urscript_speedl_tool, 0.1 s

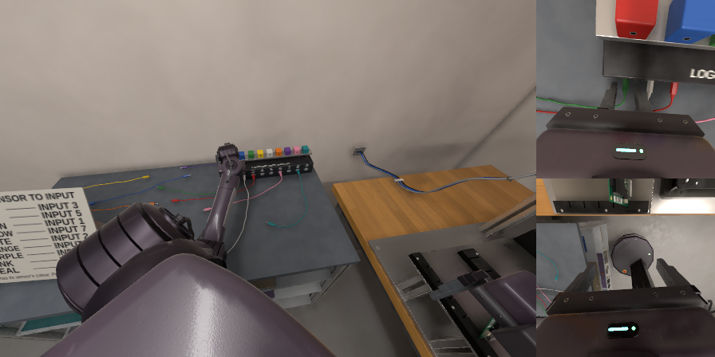R 299 345 14, 0 100 0, 24 0 -97, 110. L -159 602 597, -5 94 32, 99 0 15, 30. Base. Head 42 45. Camera 1463, 0 71 70, 100 0 0

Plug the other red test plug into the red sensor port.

speedl(in_tool([0.000, 0.000, 0.000, 0.00, 0.00, 0.00]), a=5) # right
rq_move(0) # right
speedl(in_tool([0.014, 0.000, -0.057, -0.02, 0.17, -0.01]), a=5) # left
rq_move(186) # left
set_base([0.000, 0.000, 0.00])
set_head([0.00, 0.00])
